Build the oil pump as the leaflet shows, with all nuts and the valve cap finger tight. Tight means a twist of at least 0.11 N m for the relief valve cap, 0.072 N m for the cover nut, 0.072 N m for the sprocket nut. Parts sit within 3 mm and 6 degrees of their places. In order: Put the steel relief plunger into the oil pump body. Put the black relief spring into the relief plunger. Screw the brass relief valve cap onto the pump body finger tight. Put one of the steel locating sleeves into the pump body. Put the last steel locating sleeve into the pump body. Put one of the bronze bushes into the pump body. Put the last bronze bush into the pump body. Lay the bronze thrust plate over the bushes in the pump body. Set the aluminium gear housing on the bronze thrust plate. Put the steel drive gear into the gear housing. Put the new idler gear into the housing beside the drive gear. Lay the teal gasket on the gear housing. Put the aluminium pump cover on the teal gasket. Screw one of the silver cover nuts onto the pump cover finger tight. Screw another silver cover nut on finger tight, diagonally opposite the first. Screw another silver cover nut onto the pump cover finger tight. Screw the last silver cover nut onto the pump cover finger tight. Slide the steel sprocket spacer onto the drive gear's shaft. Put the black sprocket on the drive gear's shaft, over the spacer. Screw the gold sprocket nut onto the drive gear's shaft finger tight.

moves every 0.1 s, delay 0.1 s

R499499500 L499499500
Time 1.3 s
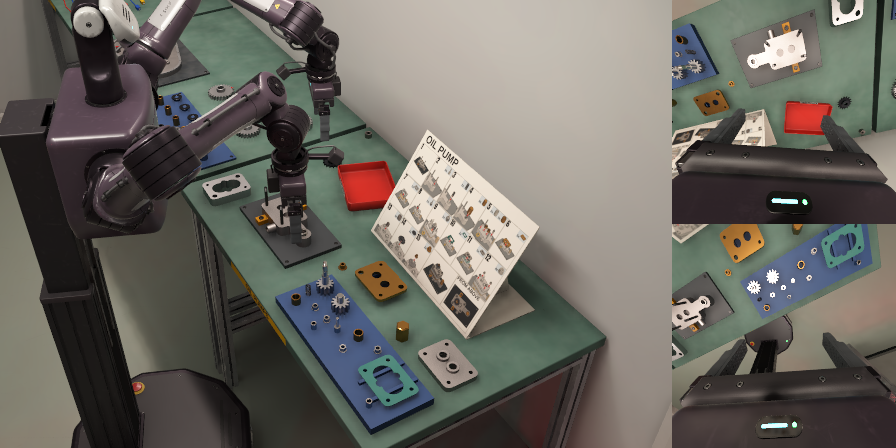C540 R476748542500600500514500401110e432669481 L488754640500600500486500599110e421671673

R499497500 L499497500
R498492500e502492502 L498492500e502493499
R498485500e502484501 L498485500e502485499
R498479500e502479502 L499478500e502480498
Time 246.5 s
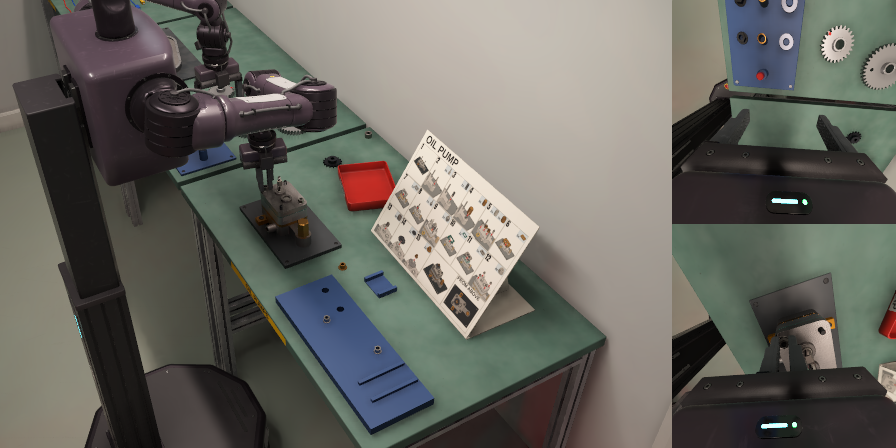C540 R452801641500600500598500519012e485705582 L418780705500600500587500550098e348690712

R500499499500550500500
R500499499500541500510e498508500
R500499499500524500509
R500499499500508500500
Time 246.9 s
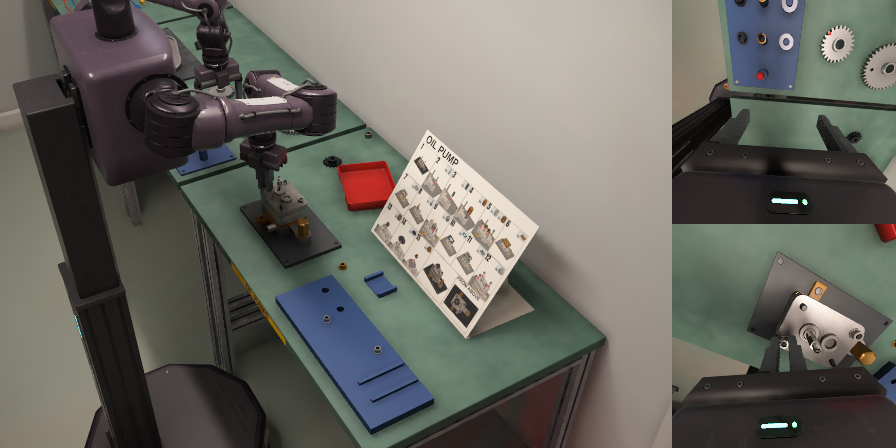C540 R452801641500600500584500446012e485707581 L418780705500600500587500550098e348690712

hold
hold
hold
R499499497500495500500
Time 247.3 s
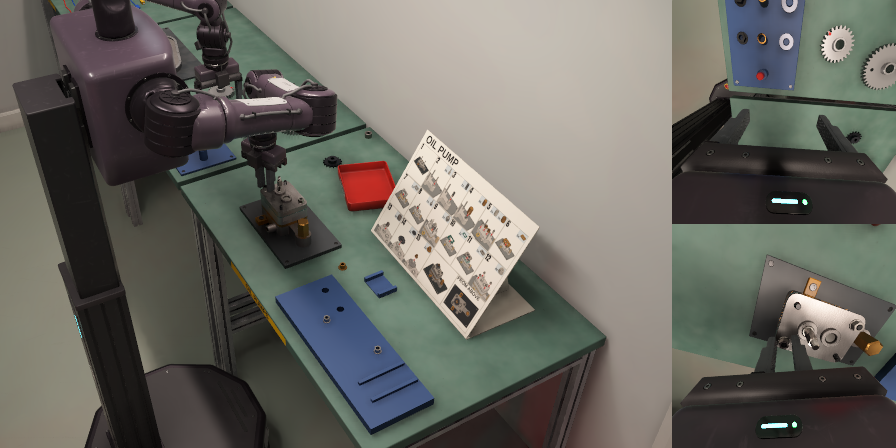C540 R452801642500600500580500440021e485708581 L418780705500600500587500550098e348689712

R498499497500475500500
R499499498500453500500
R499499499500443500500e499482507
R499499499500442500500
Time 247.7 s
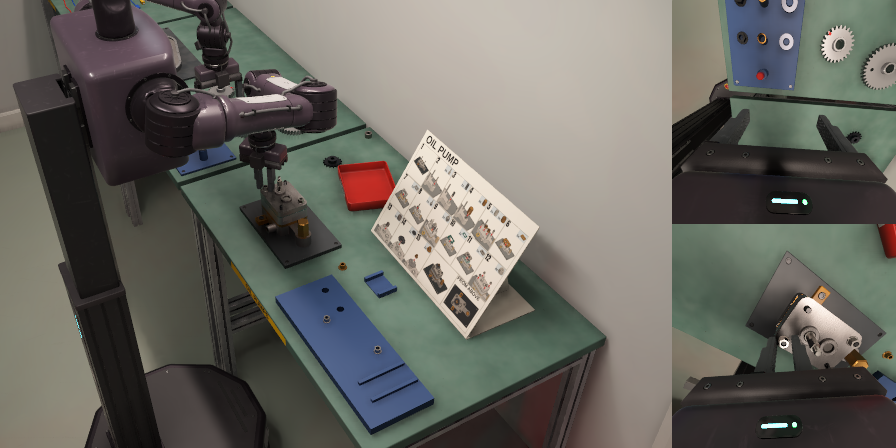C540 R452801641500600499599500485021e485703583 L418780705500600500587500550098e348689712

R500499499500442500500
R500499498500442501500e496481509
R499499498500441501500
R500499498501442500500
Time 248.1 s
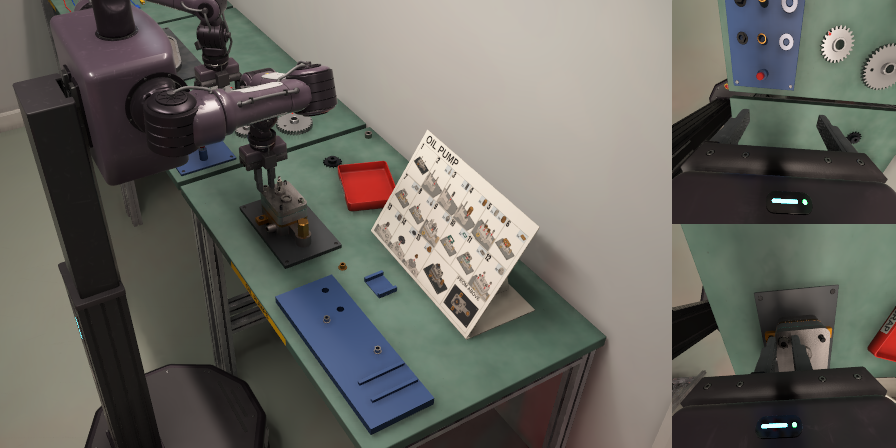C540 R452801641500600499574501568021e484694586 L418780705500600500587500550098e348689712

R499500498501442500500e494480509
R500499499500442500500
R500499499500442500500
R500499499500441501500
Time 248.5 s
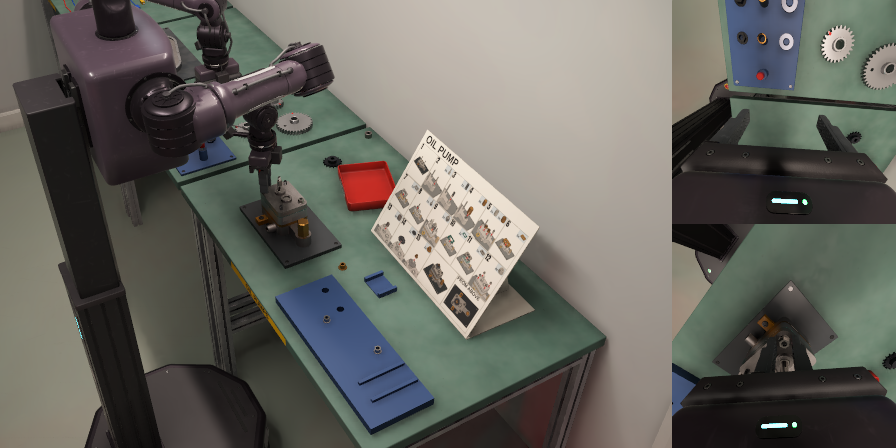C540 R452801641500600499493501600021e481686590 L418780705500600500587500550098e348689712

R499499498500442501500e493488506
R500499498501442500500e497498503
R500499498501442500500e500501500
R500500499500442500500e500502500
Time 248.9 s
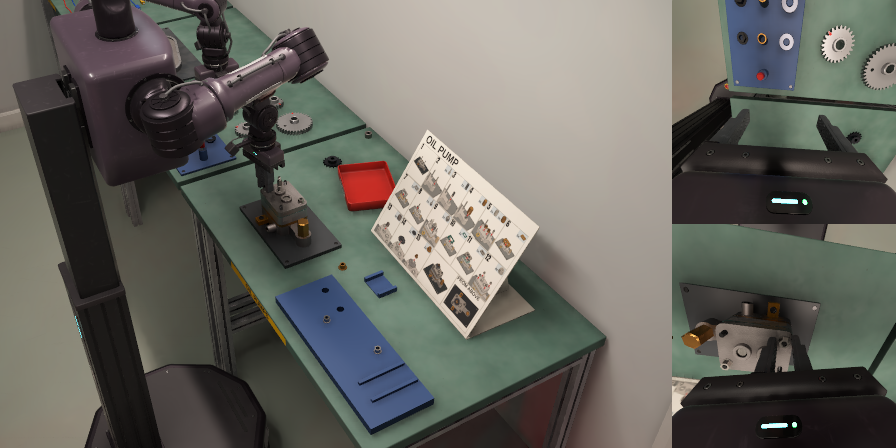C540 R452801641500600500418500557021e479683591 L418779705500600500587500550098e348689712

R499500499500441500500e498501502
R499498499500442501500e499499501
R499499498500442501500e501502500
R500500498500442500500e500503501
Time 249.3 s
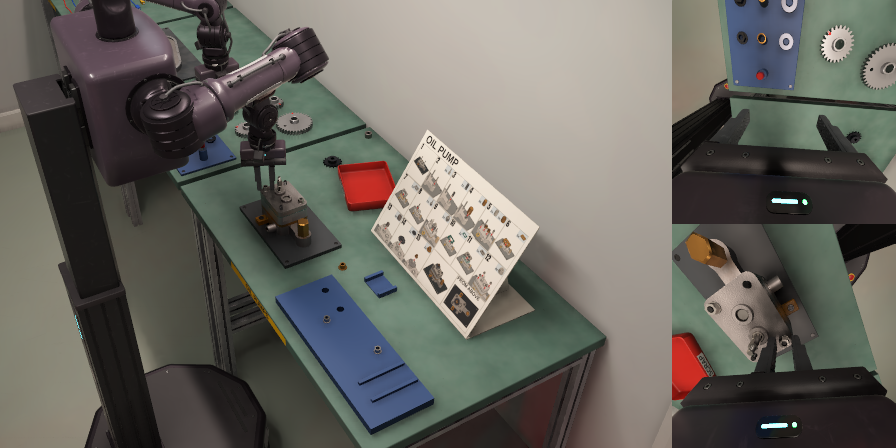C540 R452801641500600499404500471021e479683591 L418780705500600500587500550098e348689712

R500500498500442500500e499500501
R500499499500443500500e499501501
R499498499500450500500e501504500
R499500499500460501479e503509498
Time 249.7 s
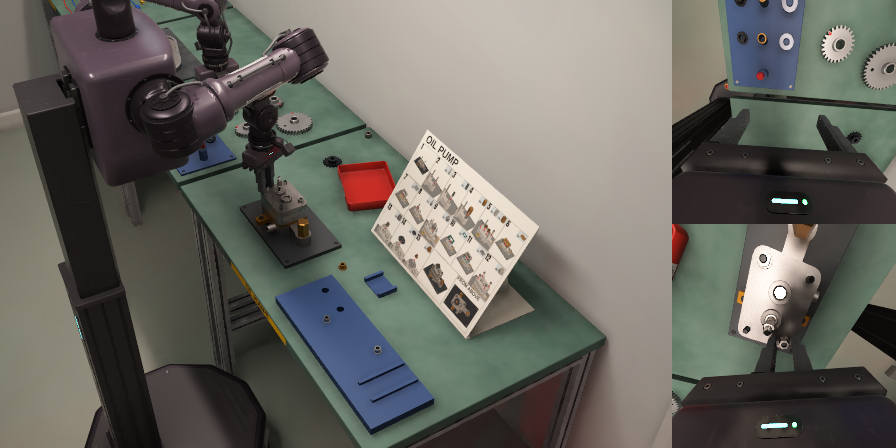C540 R452801641500600499452499412021e479683591 L418780705500600500587500550098e348690712

R500500499500477501500
R500499498500492500500
hold
hold
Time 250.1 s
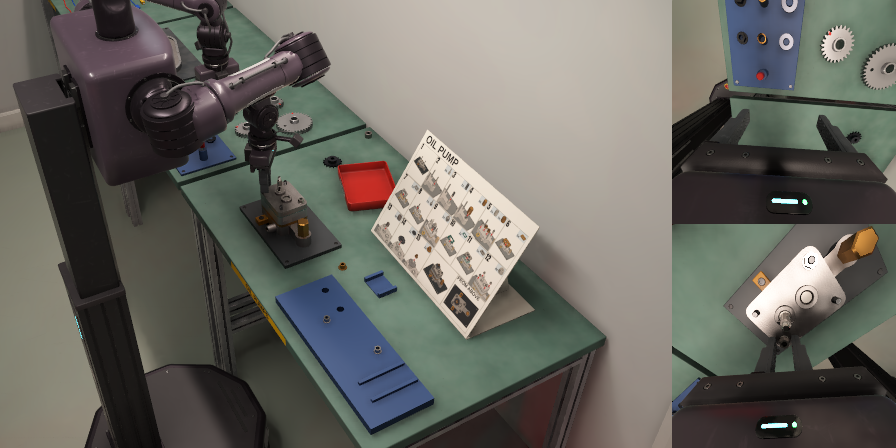C540 R452801641500600499489499401013e480684591 L418780705500600500587500550098e348689712

hold
hold
hold
R499500499501525500500
R499500499501550500500
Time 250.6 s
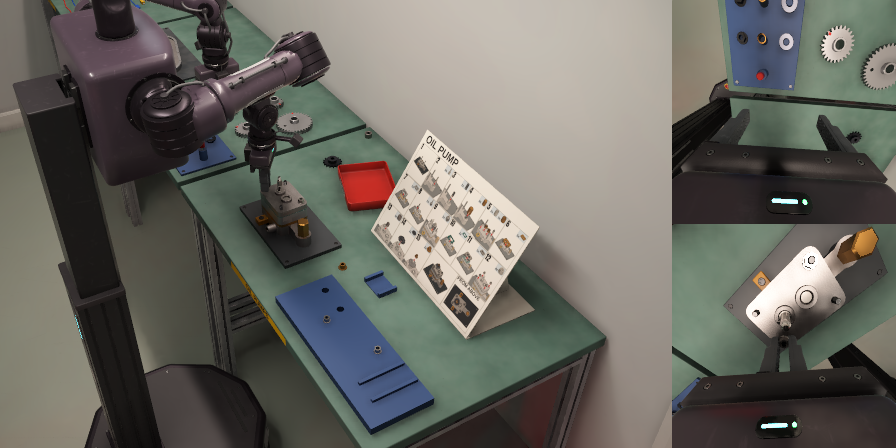C540 R452801641500600499484499401012e480684591 L418780705500600500587500550098e348689712

R499500499500558500500
R500500499500559500500
R500500499500559499500
R500500499500558499500
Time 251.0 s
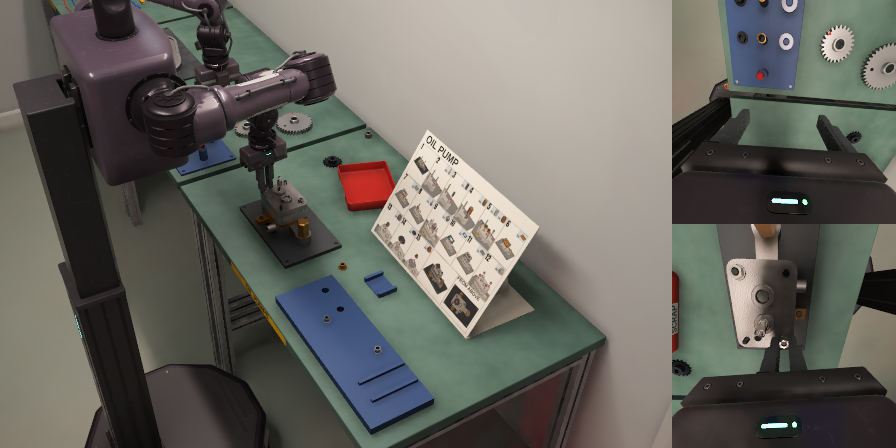C540 R452801641500600499408499460012e484695586 L418780705500600500587500550098e348689712

R500500499501558499500
R500500499501558499500
R500500499500558500500
R500500499500558500500e500511497
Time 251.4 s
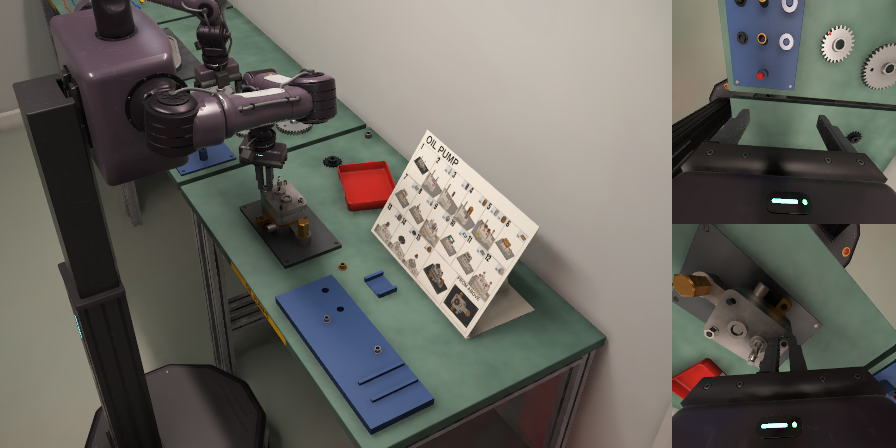C540 R452801641500600499407500536012e485702583 L418780705500600500587500550098e348689712

R500500499500559499500e499505500
R500500499500559499500e498500503
R500500499500558499500e499500501
R500500499500558499500e499501501
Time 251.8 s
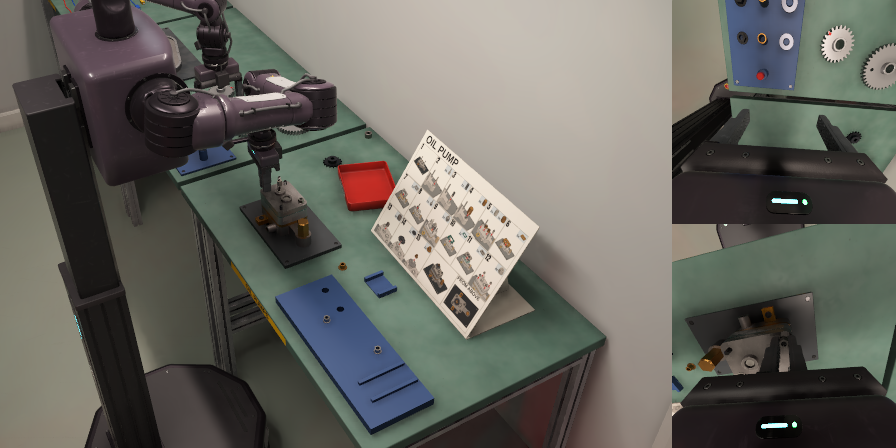C540 R452801641500600500481500598012e485705582 L418780705500600500587500550098e348689712

R500500499500558500500e499500502
R500500499500558500500e498501503
R500500499500559500500e498500503
R500500499500559500500e499501501
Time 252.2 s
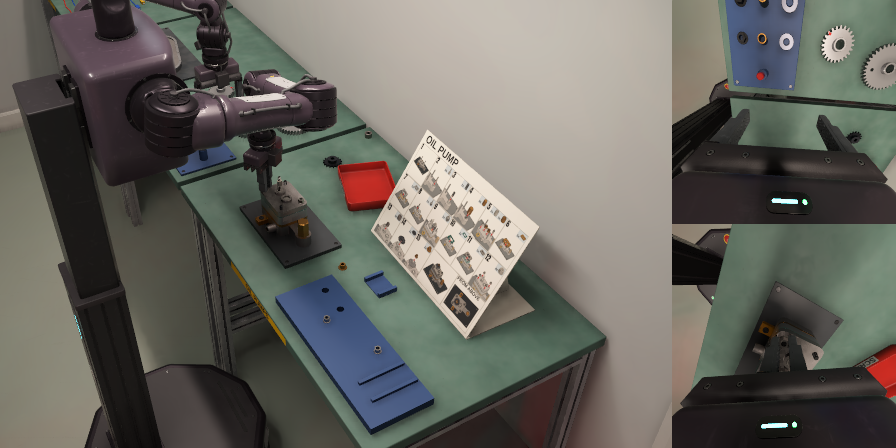C540 R452801641500600500565500576012e485705582 L418780705500600500587500550098e348689712

R500500499499558500500e499501501
R500500498499558500500e498501503
R500500498500558499500e498501503
R500500498500557499500e499501501
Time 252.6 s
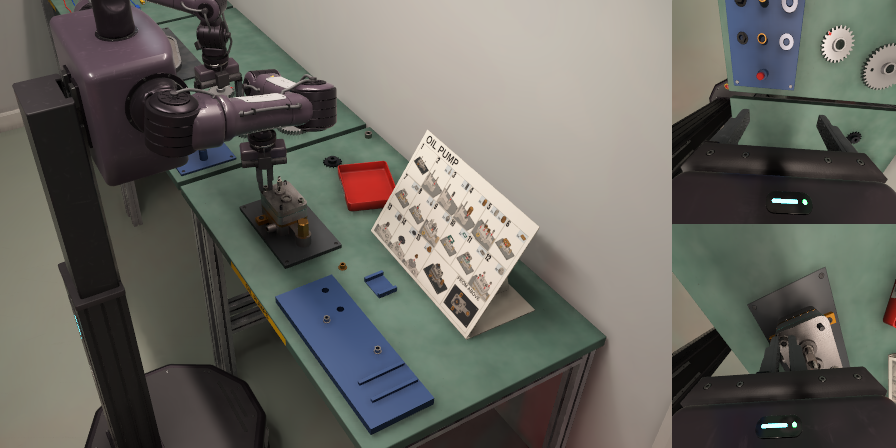C540 R452801641500600500600500496012e485705582 L418780705500600500587500550098e348690712

R500500498500550500500e499501501
R500500498500540500510
R500500499500523500509
R500500499500508500500
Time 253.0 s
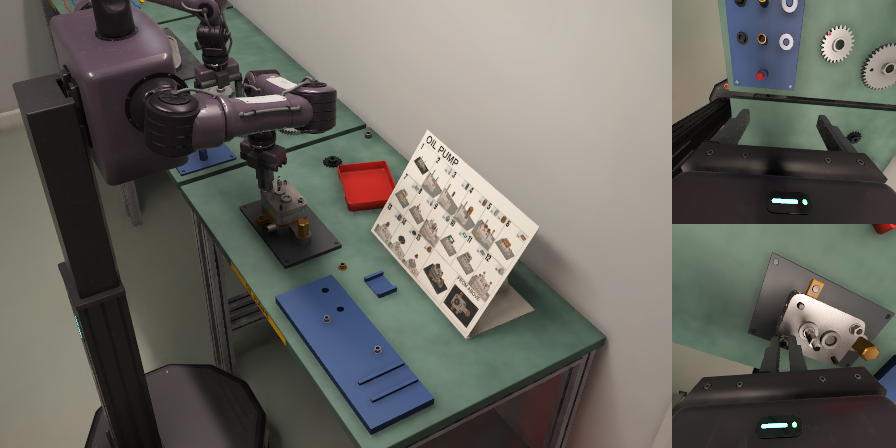C540 R452801641500600499582500443012e485706581 L418780705500600500587500550098e348689712

hold
hold
hold
R499499498500495500500
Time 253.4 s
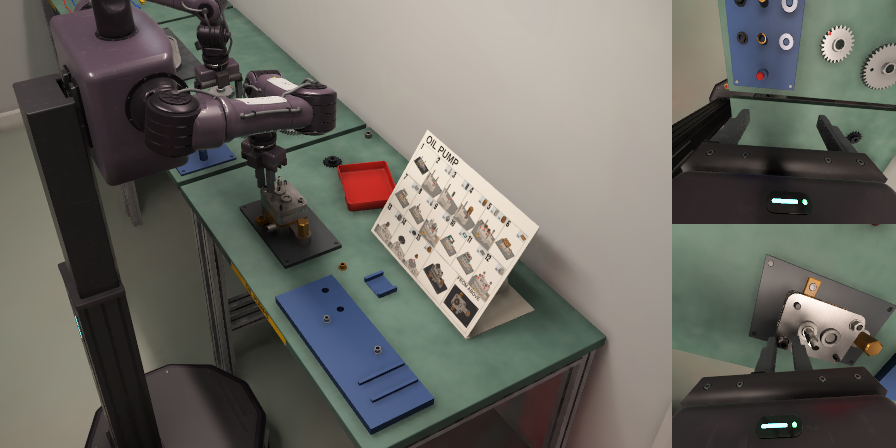C540 R452801641500600499580500440021e485707581 L418780705500600500587500550098e348689712

R498499498500475500500e499490505
R499500498500453500500
R500500498500443500500
R500499499500442501500e497482509
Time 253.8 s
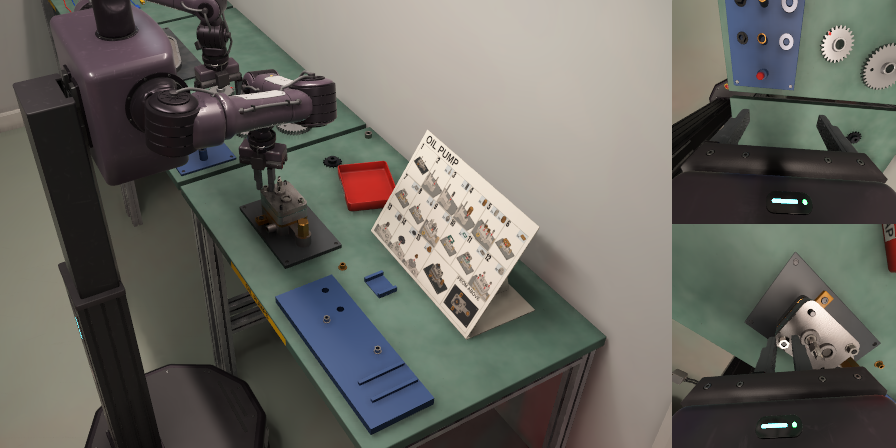C540 R452801641500600499600500496021e485702583 L418780705500600500587500550098e348689712

R500499499500442501500
R499499498501442500500
R499499498501442500500e495481509
R500499498500442500500
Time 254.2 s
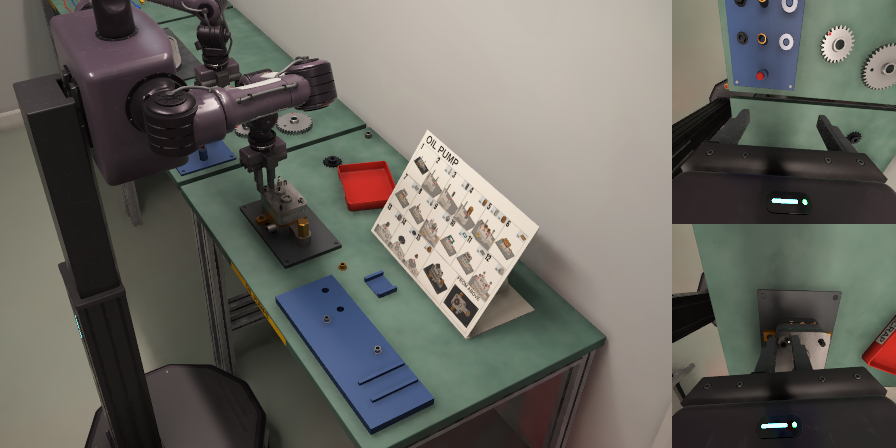C540 R452801641500600500566500575021e483693587 L418780705500600500587500550098e348690712

R500499499500441500500e491480511
R499499499500441501500
R500499498500442501500
R500499498501442500500e493488506
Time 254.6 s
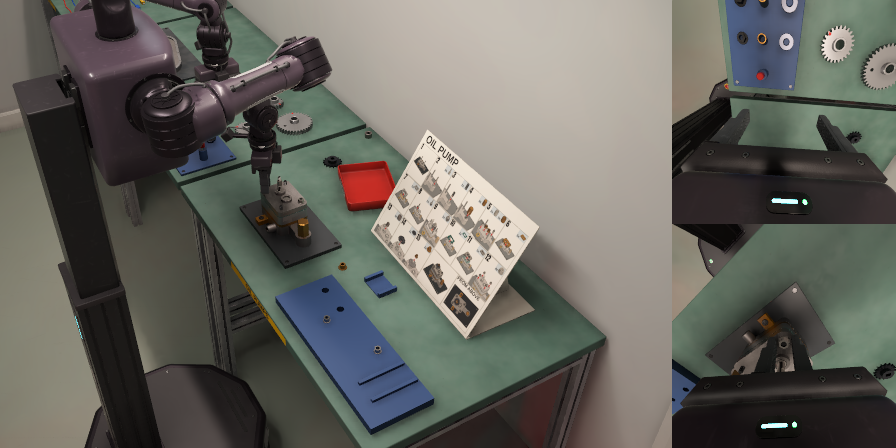C540 R452801641500600499481501598021e480684591 L418780705500600500587500550098e348690712

R500499499501442500500e497498503
R499499499500442500500e499502502
R500500498500442500500e500503501
R500500498500442500500e498500502
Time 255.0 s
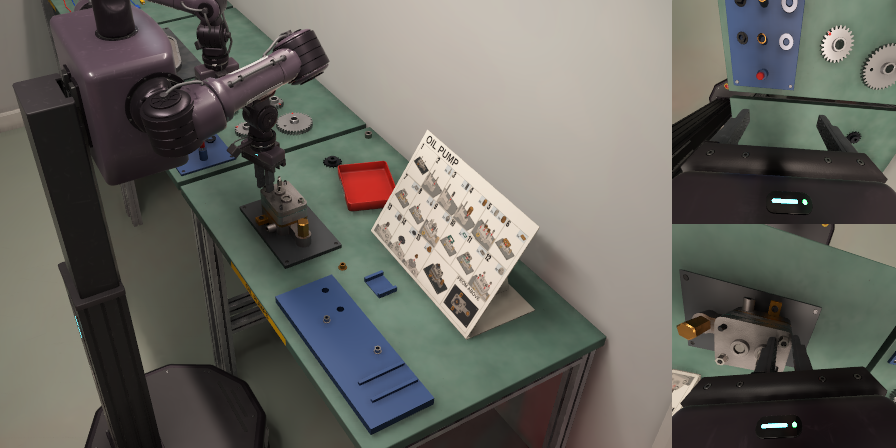C540 R452801641500600499412501547021e479684591 L418780705500600500587500550098e348689712

R500499499500442501500e499500501
R499499499500442501500e500500500
R500499499501442500500e500501500
R500499498501442500500e499500501
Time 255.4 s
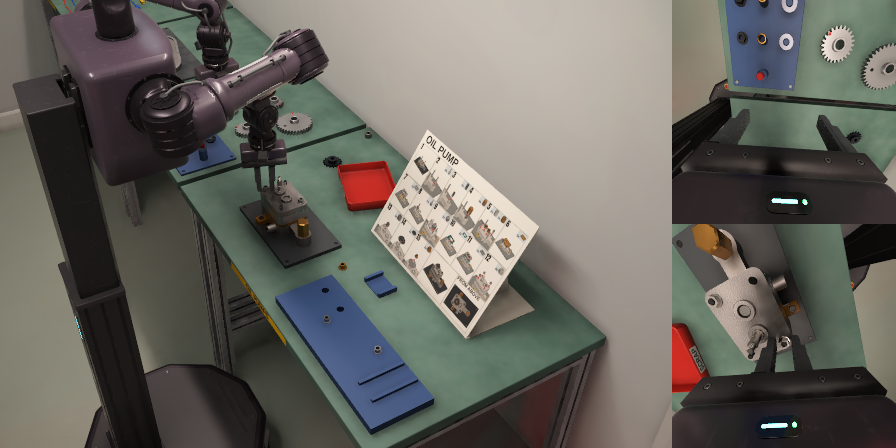C540 R452801641500600499404500471021e479683591 L418780705500600500587500550098e348690712

R500499498500442501500e499499501
R499500499500443500500e501505500
R499500499500450500500e502507499
R500499498500460500479
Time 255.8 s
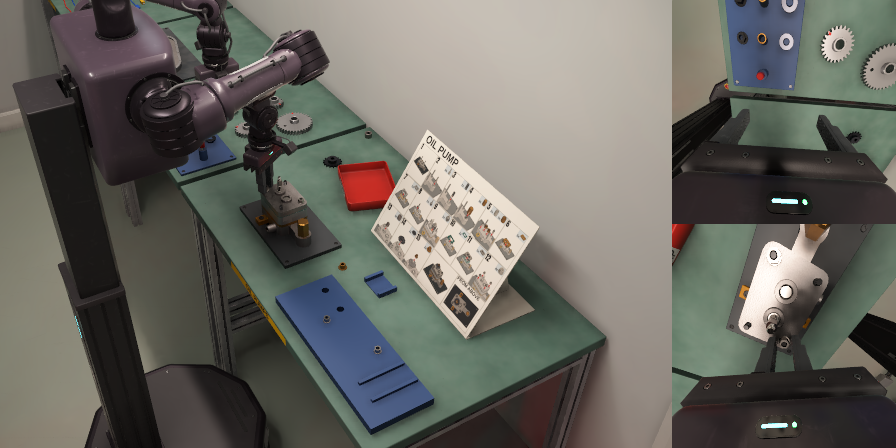C540 R452801641500600500468500405021e480684591 L418780705500600500587500550098e348689712

R499499498500477500500
R499499499500492500500
hold
hold
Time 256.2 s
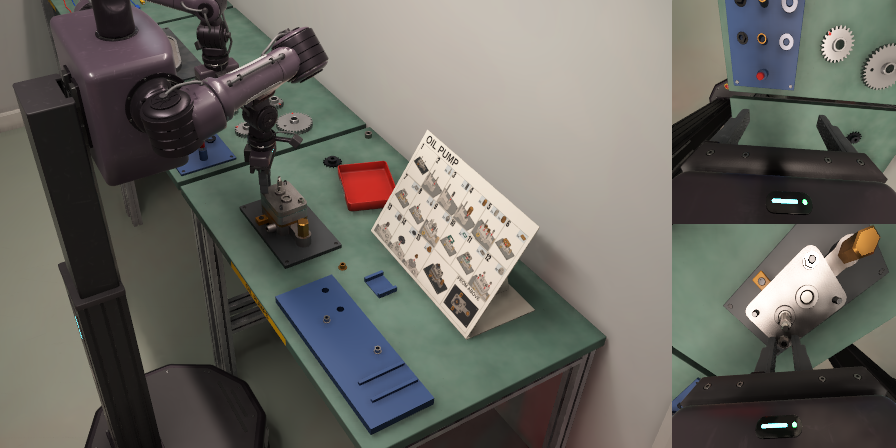C540 R452801641500600499489499401013e479683592 L418780705500600500587500550098e348690712

hold
hold
hold
R500500499500525500500
R500500499500550500500
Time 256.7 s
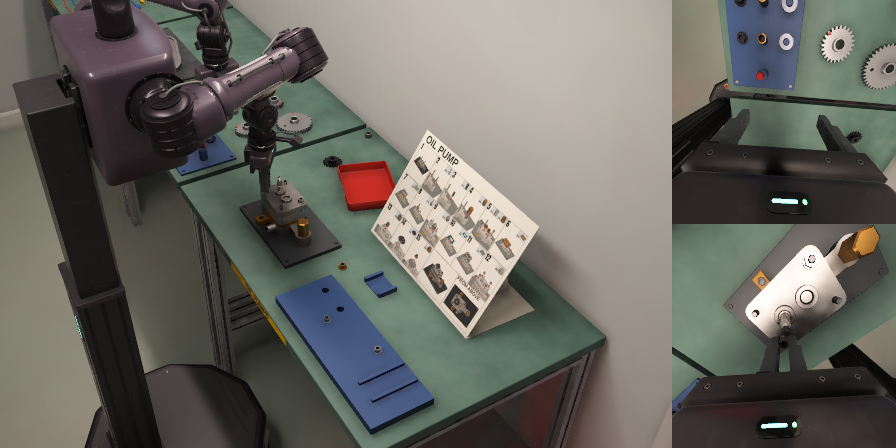C540 R452801641500600499474499404012e480684591 L418780705500600500587500550098e348689712

R500500499500558500500
R500500499500558500500
R500500499500558499500
R500500499500558499500
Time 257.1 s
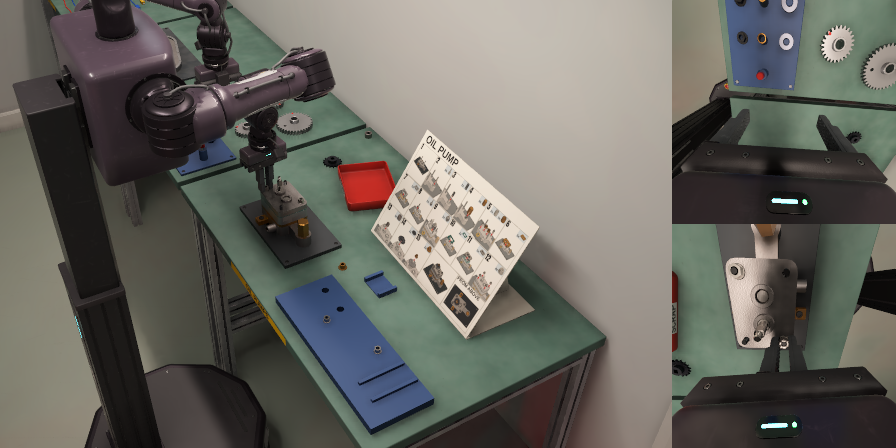C540 R452801641500600499408500460012e483693587 L418780705500600500587500550098e348690712

R500500499500559500500
R500500499500559500500
R500500499500558499500
R500500499500558499500
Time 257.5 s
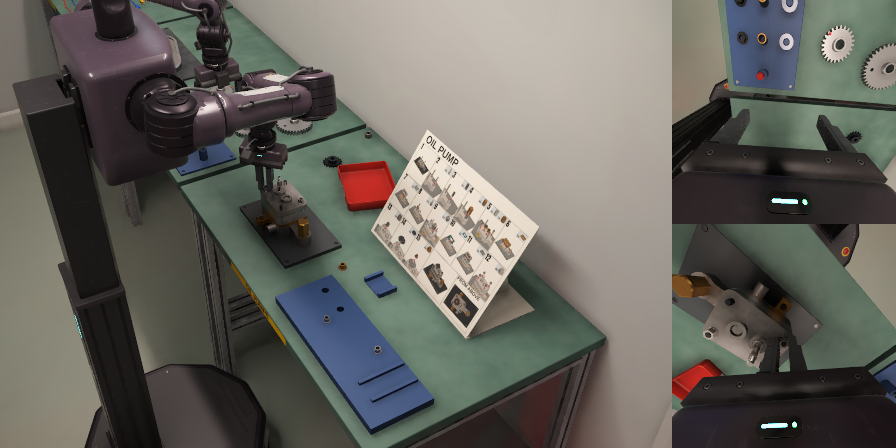C540 R452801641500600499407500537012e485700584 L418780705500600500587500550098e348690712

R500500499500558499500e499511498
R500500499500558499500e499503500
R500500499500558499500e499498502
R500500499500558499500e499499502
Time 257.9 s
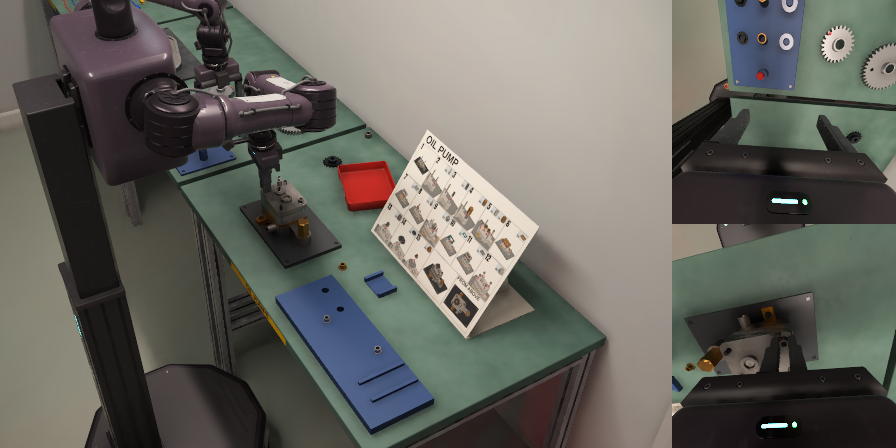C540 R452801641500600499482501598012e485705582 L418780705500600500587500550098e348689712

R500500499500558499500e499501501
R500500499500558499500e499501501
R500500499500558500500e499501501
R500500499500559500500e499499502
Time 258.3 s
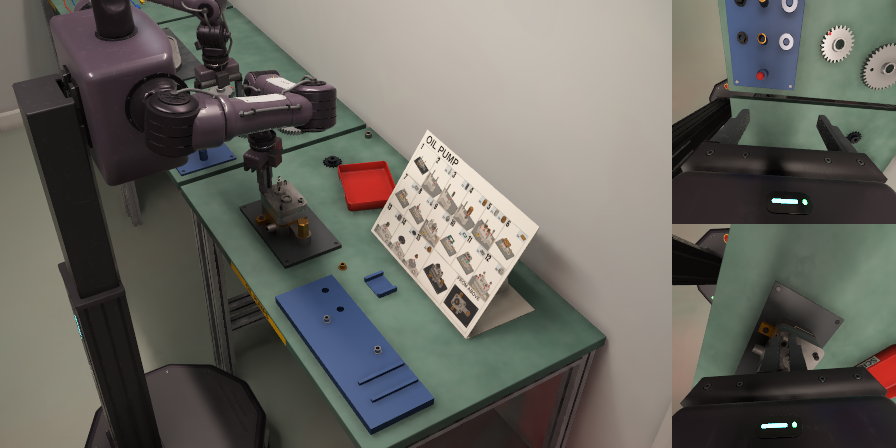C540 R452801641500600500565501576012e485706581 L418780705500600500587500550098e348689712

R500500499500559499500e499501501
R500500499500558499500e498501503
R500500499500558500500e499500502
R500500499500557500500e499501501
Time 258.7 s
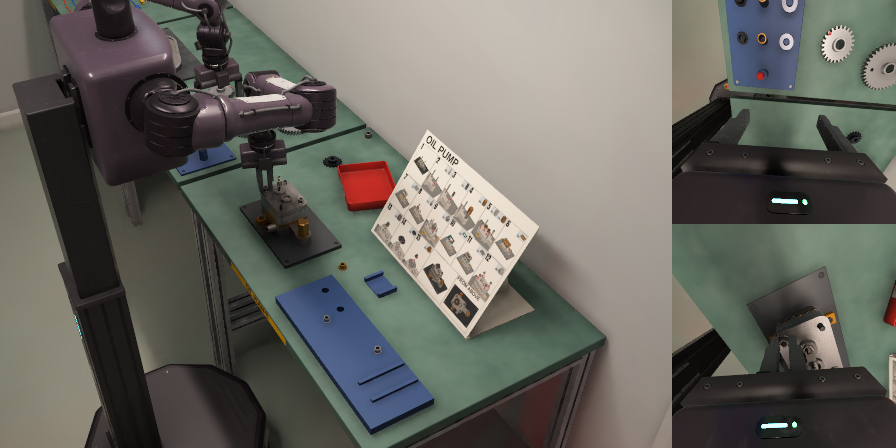C540 R452802641500600500600500507012e485706582 L418780705500600500587500550098e348689712

R500500499500550500500
R500500499500540500510
R500499499500523500509
hold
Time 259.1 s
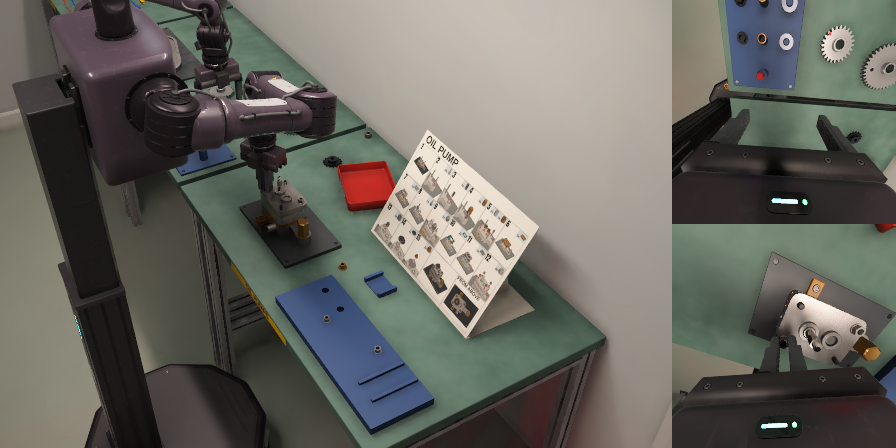C540 R452802641500600499582500442012e485708580 L418780705500600500587500550098e348689712

hold
R499500498500495500500
R499500498500475500500e499490506
R499499498500453500500
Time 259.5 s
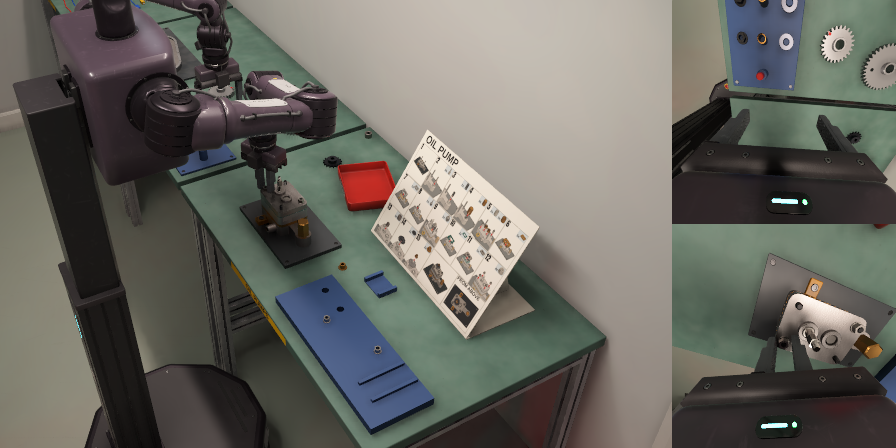C540 R452802641500600499589500455021e485707581 L418780705500600500587500550098e348689712

R499499499500443500500
R499499499500442500500e498482508
R500499498500442500500
R500499498500442501500
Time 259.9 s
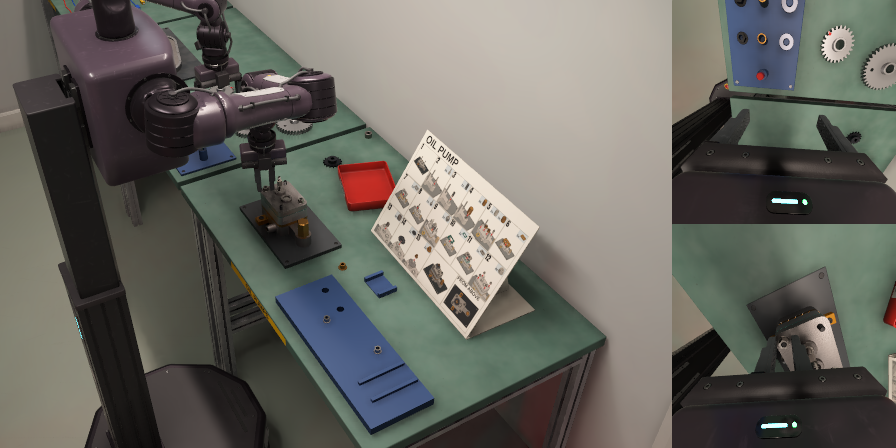C540 R452802641500600499596500529021e485701584 L418780705500600500587500550098e348690712

R499499498500442501500e495481510
R499499498501442500500
R499499499501441500500
R500499499500442501500e492480510
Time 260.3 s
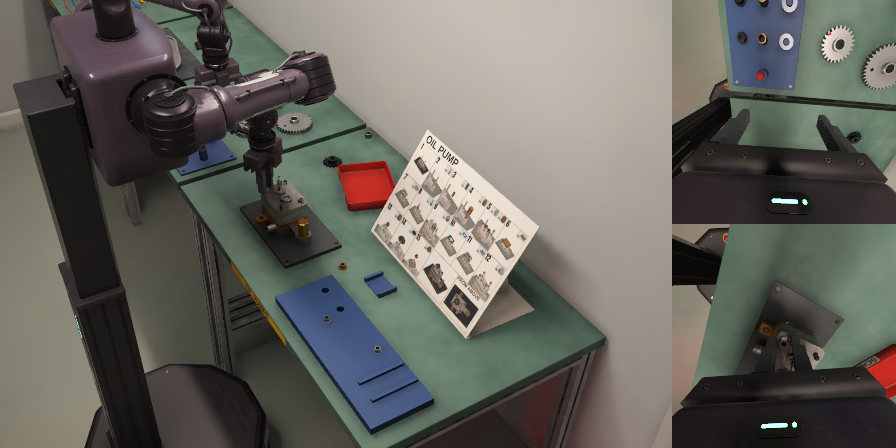C540 R452802641500600500526500597021e483691588 L418780705500600500587500550098e348690712

R500500499500442500500
R500500499500442500500
R499499498500442500500e494490505
R500498498501442501500e499497500
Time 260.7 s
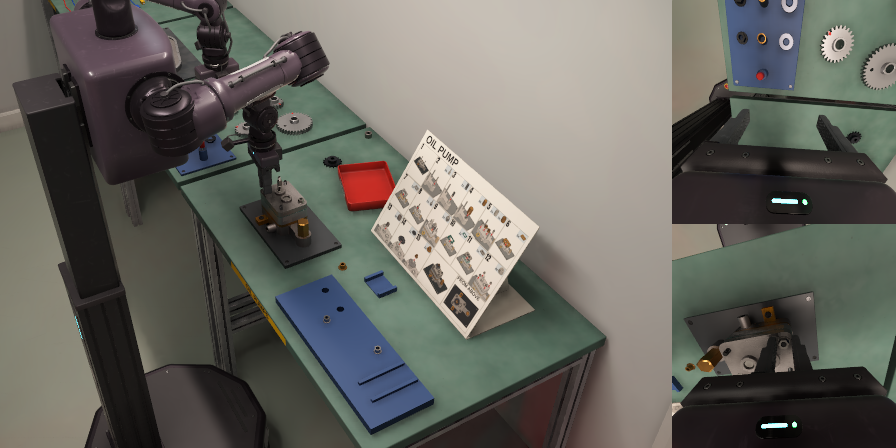C540 R452802641500600499450501587021e479684591 L418780705500600500587500550098e348689712

R500499498500442501500e501501499
R500499498500442500500e500503501
R499500498500442500500e500503501
R500500499501442500500e498499502
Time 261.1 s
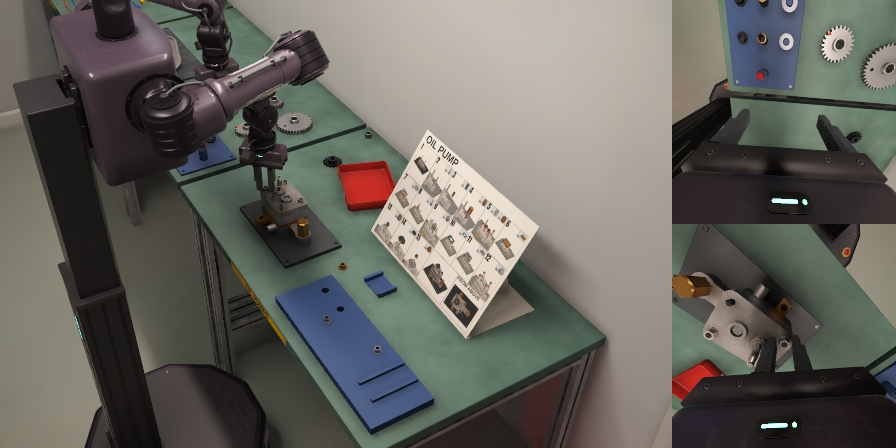C540 R452801641500600499401500515021e479684591 L418780705500600500587500550098e348690712

R499500499500441501500e499500501
R499499499500441500500e500502500
R500499499500442500500e499500501
R500499499500443501500e499498501
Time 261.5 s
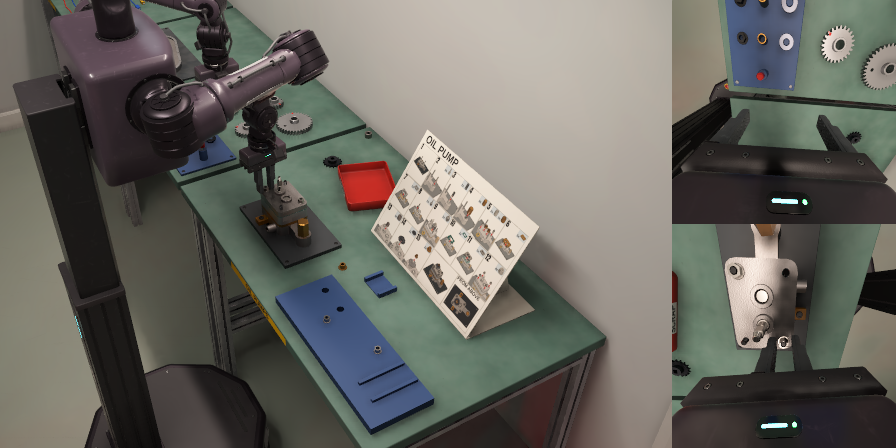C540 R452802641500600499427500432021e479684591 L418780705500600500587500550098e348690712

R500499499500450501500e501503500
R500499498500460500479e503508498
R500500498500477500500
hold
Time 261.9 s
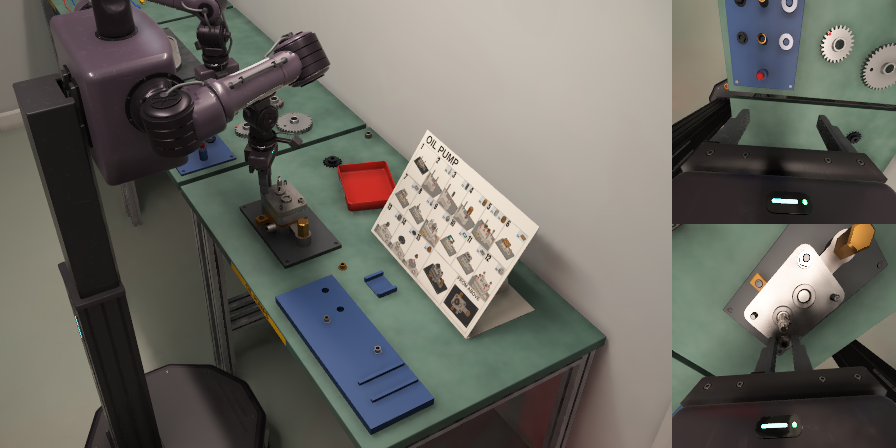C540 R452802641500600499488499401021e480685591 L418780705500600500587500550098e348690712

hold
R499499499
hold
hold
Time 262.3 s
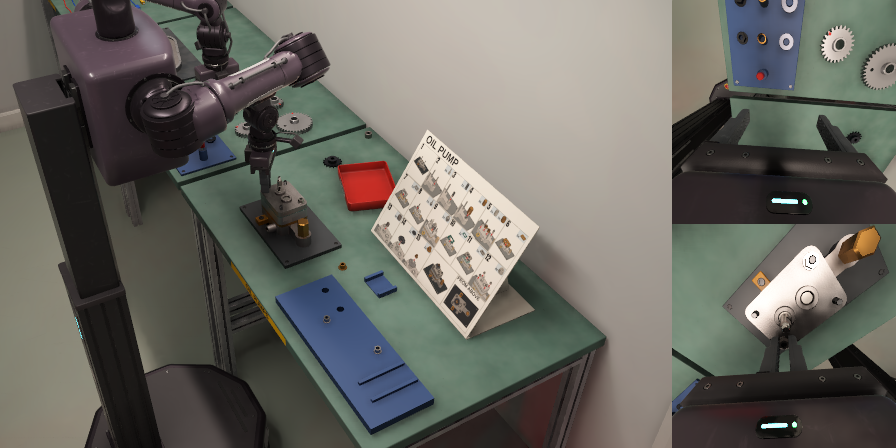C540 R452802641500600499489499401012e480685591 L418780705500600500587500550098e348690712

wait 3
R498499499
hold
hold
R498499499501524500500
R498499499501548500500
R498499499500556500500
R498499499500557500500
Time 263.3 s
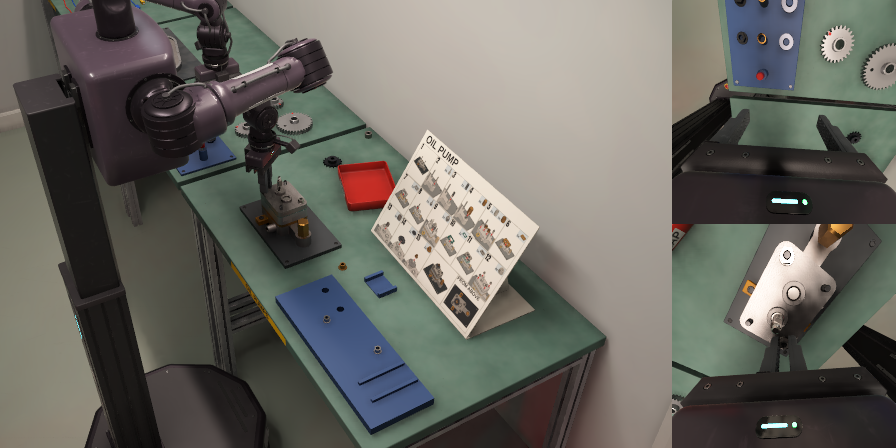C540 R452802641500600499445499416012e482691588 L418780705500600500587500550098e348690712

R498499499501557500500
R499499500501557500500
R499499500500558500500
R499499500500558500500
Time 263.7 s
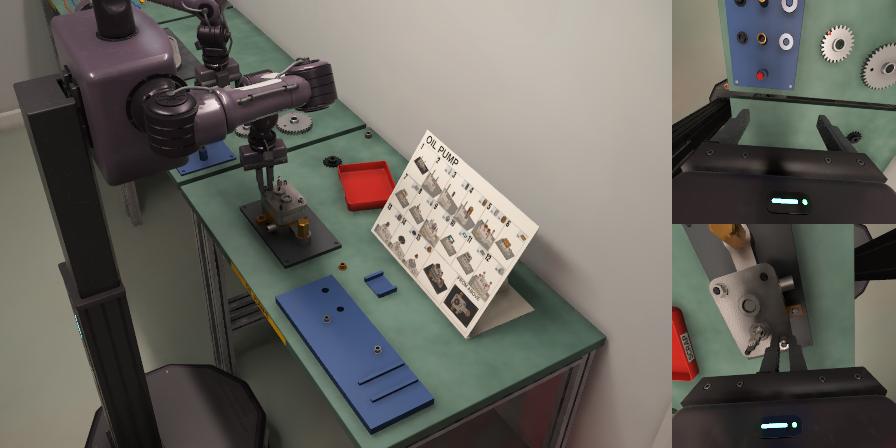C540 R452802641500600499403500477012e484697585 L418780705500600500587500550098e348690712

R499499500500557500500
R499499500500557499500
R499499500500558499500e499507499
R500499500501558499500e500502499
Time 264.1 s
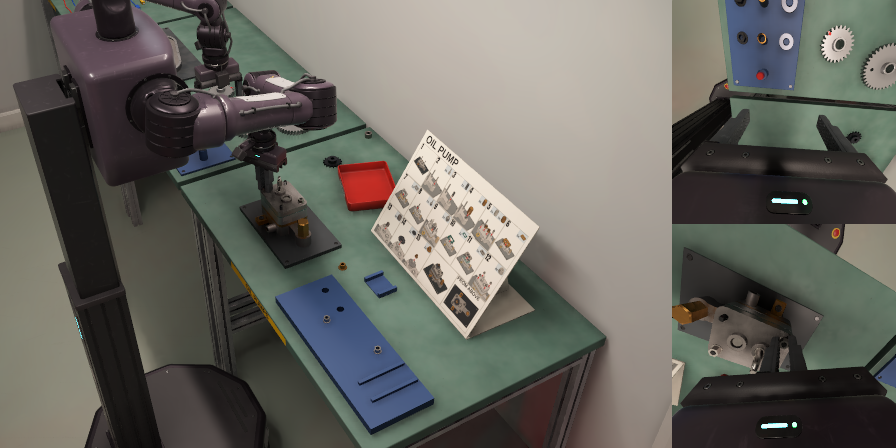C540 R452802641500600499427501568012e485706582 L418780705500600500587500550098e348690712

R500499500501557499500e500500500
R500499499500558500500e499499502
R500499499500557500500e499501501
R500499499500557499500e499499502
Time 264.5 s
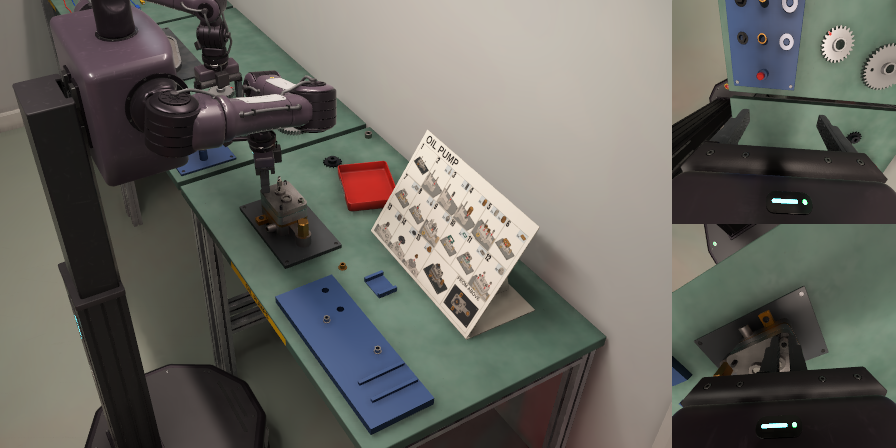C540 R452802641500600499495501600012e485706582 L418780705500600500587500550098e348689712

R500499499500557499500e499500502
R500499499500556499500e499501501
R500499499500557500500e499498502
R500499499500557500500e499501501
